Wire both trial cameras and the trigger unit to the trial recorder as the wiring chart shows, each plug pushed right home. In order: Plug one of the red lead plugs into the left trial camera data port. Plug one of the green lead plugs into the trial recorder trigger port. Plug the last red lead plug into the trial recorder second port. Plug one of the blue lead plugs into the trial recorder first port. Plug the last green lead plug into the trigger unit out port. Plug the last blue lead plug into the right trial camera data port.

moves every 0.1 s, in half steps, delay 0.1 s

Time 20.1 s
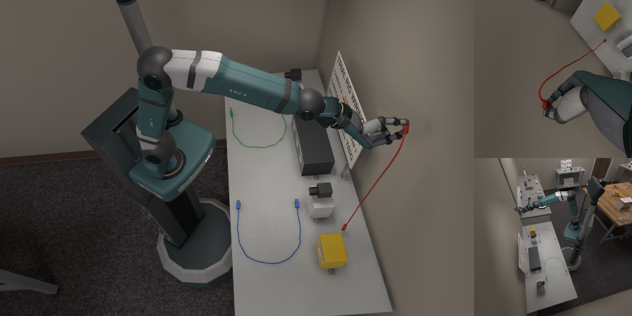C557 R586641364597477503523593471004t514533624i516559626m506545562e443607387

Rt506530487
hold
hold
hold
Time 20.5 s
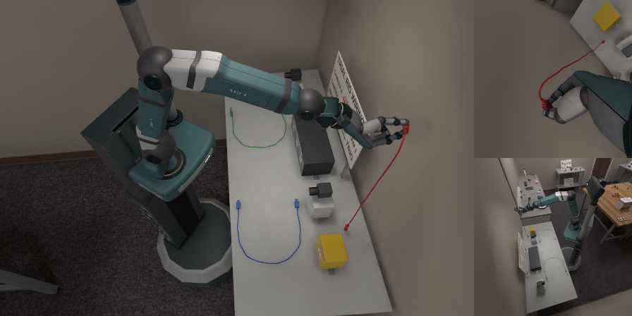C557 R586641364597477503523593471004t514532624i516559626m506545562e443607387

hold
hold
hold
hold
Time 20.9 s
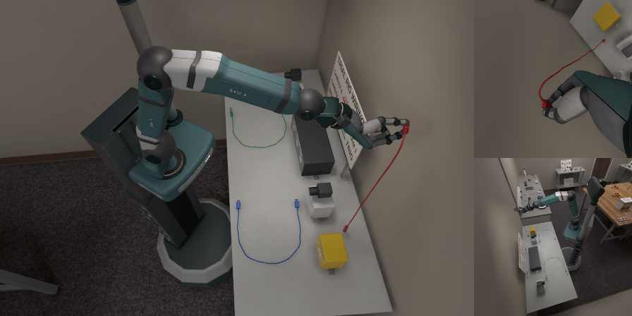C557 R586641364597477503523593471004t514532624i516559626m506545562e443607387

hold
hold
Rt506530487
hold
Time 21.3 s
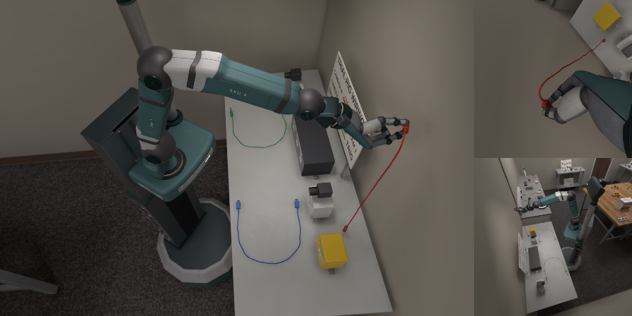C557 R586641364597477503523593471004t515532624i516559626m506545562e443607387

R497500500
R494498502501500502500
R488496504
R479494505502500506500
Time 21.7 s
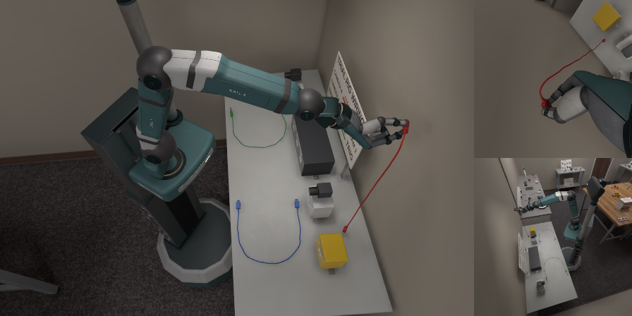C557 R585641364597477503523593472004t517532624i516558626m506545562e443607387

R472494503502500509500
R467494502500500510500
R463494500501500512500
R458492501501500514500
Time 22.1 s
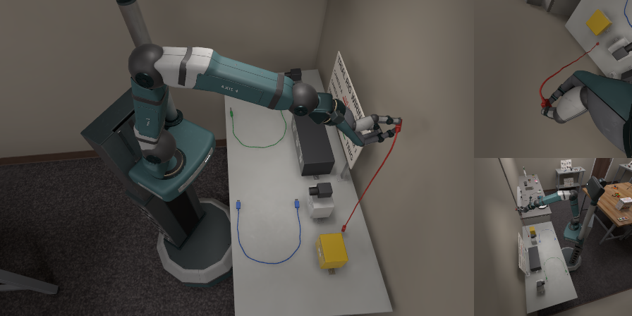C557 R580640365598482503518594472004t518532624i516558626m506545562e438605388

R450492500502500516500
R436490500502500519500
R423490500499500523500
R413488500499500528500t502530487
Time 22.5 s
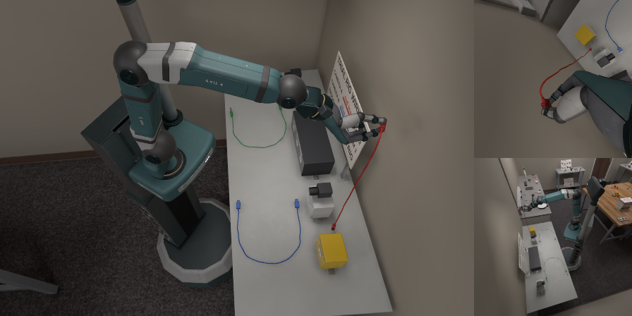C557 R570639365600493503507596473004t518532624i516558626m506545562e429604389

R409488498501500532500
R410488500501500534500
R413488500499496538500
R416486505492486543500
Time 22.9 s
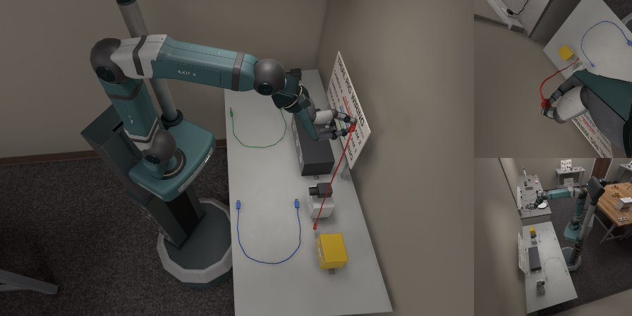C557 R551638365599514503487595473004t518532624i516558626m506545562e416603392

R414486509487474550500
R406486510481458554500
R400484509477442557500t501530487
R400486507479432555500
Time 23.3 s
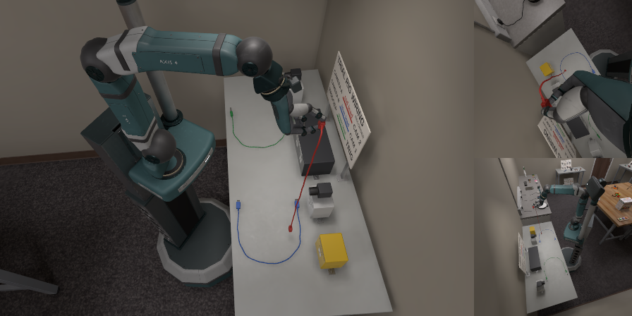C557 R532636367587546516463584460004t518532624i516558626m506545562e410603393

R408488501484426552500
R420492497489422546500
R432494496494418539500
R442496496499412536500
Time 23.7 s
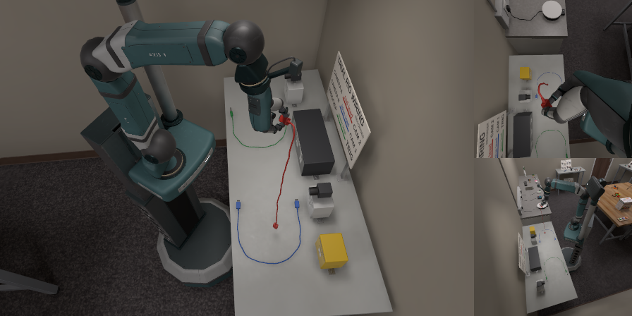C557 R512635369550574544465564432004t517532624i516558626m506545562e411603393

R453496497503406530500
R465498496505404524500
R476500498505404514500
R484500499504406505500
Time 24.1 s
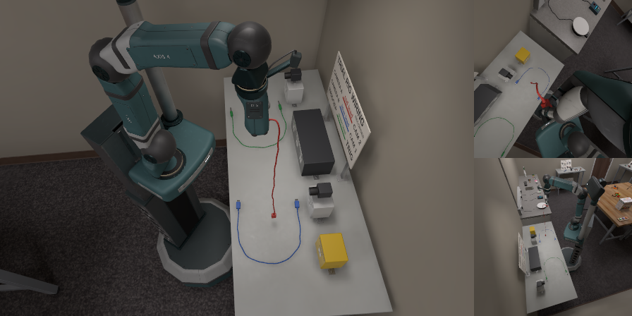C557 R500634369499580560501560420004t517532624i516558626m506545562e417603392

R494500502500406497500
R502500503497404492500t501530488
R512502506496404491500
R520502510494406489500
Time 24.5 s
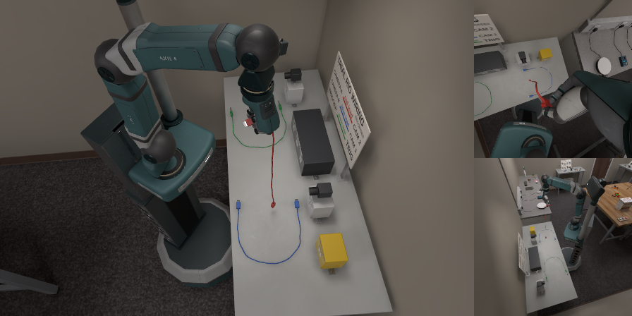C557 R497634368462580546551560439004t517532624i516558626m506545562e420603390

R528504517492406489500
R532506526490406487500
R535508534488406487500
R535512541485406484500
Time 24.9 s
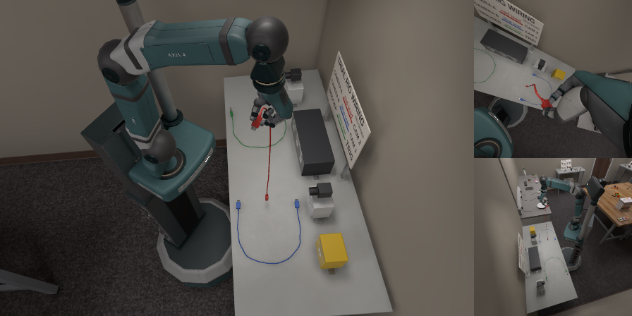C557 R501635370448585510583553483004t515532624i516558626m506545562e422603390

R534518549484408482500
R531522559483412480500
R528526569483418480500
R524532577484420482500
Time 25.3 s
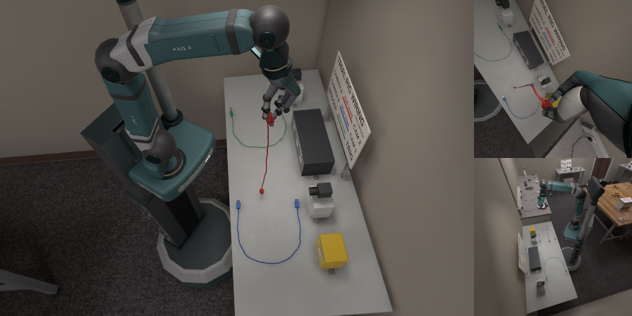C557 R509639378466589471583544534004t515532624i516558626m506545562e419603391

R520542585484422482500
R515552591486426481500
R508560594487434482500
R503566595491444482500
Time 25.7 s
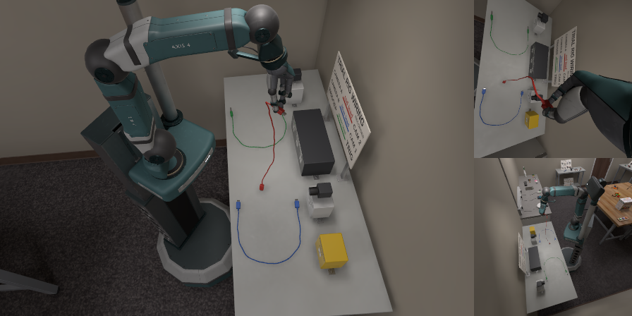C557 R515647392500587450559540570004t514532624i516558626m506545562e413603391

R500570594495454484500
R496574595501466484500
R494578599505474486500
R492584603508478487500
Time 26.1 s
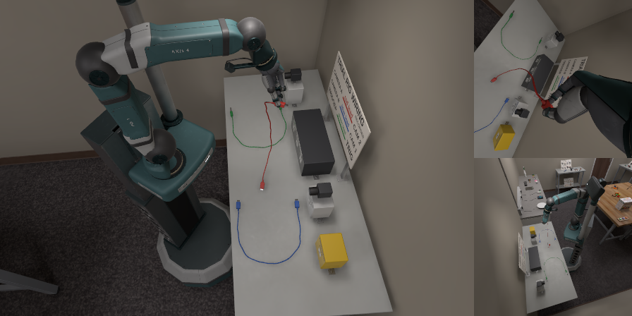C557 R517661410527582450537539584004t514532624i516558626m506545562e409604389

R493588608510482490500t505530487
R492592610511484492500
R492596613512486493500
R491596612514488492500
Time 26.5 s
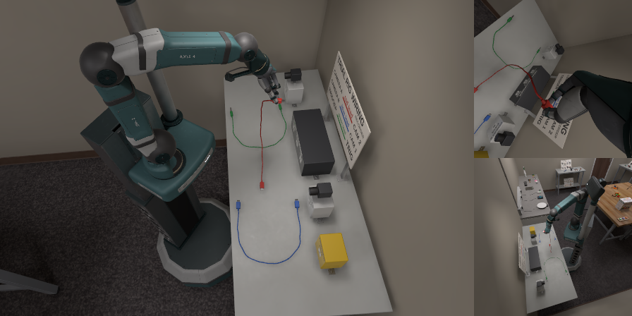C557 R516678430539582459527532591004t514532624i516558626m506545562e413603389

R492596610515490494500
R495598608515490494500
R501600609515492496500
R507602610515492496500
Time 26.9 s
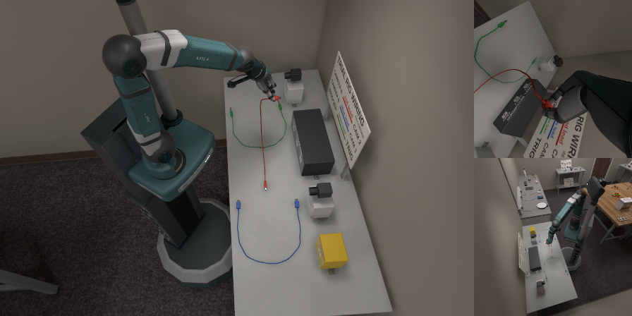C557 R517698451546583470521523595004t515532624i516558626m506545562e425604396

R514604609515492496500
R519606610514494495500
R525606611513494498500
R528608611513496498500
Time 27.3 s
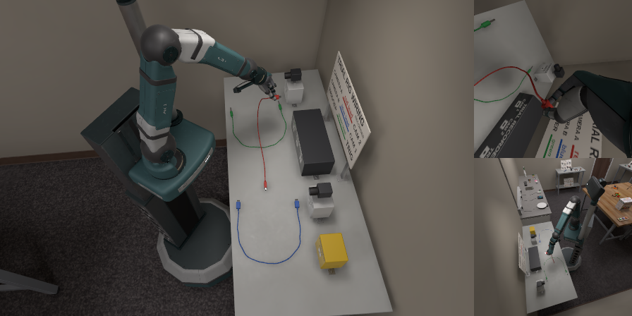C557 R520719473550584479516514598004t515532624i516558626m506545562e443609412

R528610611513496498500
R524608609513496498500
R517604607513496500500
R505598604510498503500
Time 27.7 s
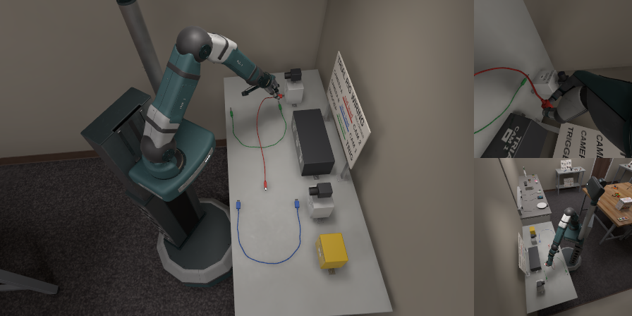C557 R527741495551585487513507599004t515532624i516558626m506545562e459625432

R494590599509496506500
R485582594509498506500
R478574588508498507500t506530487
R476566578505498506500
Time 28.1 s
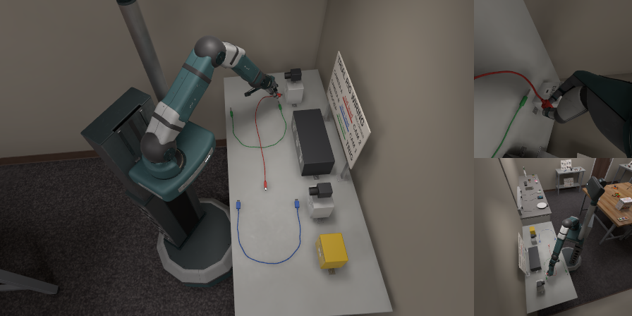C557 R527759515549587493511502599004t515532624i516558626m506545562e465643447

R474556569505498506500
R473546557505498506500
R476534545502498506500
R483522530
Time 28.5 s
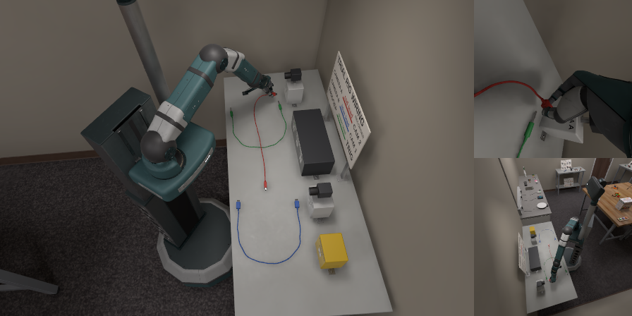C557 R522771529545589496509500600004t516532624i516558626m506545562e465657455

R489512518
R493506508501500502500
hold
hold
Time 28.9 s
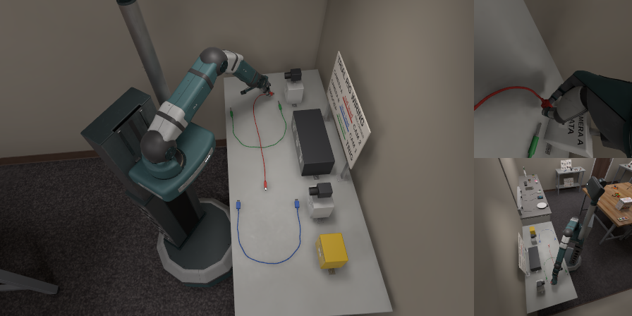C557 R520775534543590496508500600004t516532624i516558626m506545562e464661457

R500498480501504502500
R501502457501506502500t504525490i505474488
R503522443501508502500t503521493i503478491
R502546446500508503500t503518494i504481492
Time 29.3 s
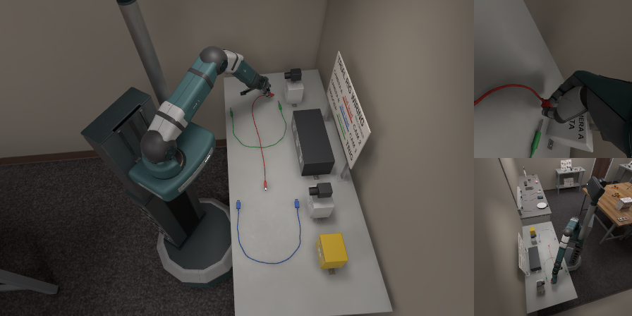C557 R520775530542591496511500599004t516532624i516558626m506545562e465659456

R502552466t502516495i501482493
R500542487499500498500t504514496
R499524496500486483500t505513496i497484494
R494512495498470467500i500486495
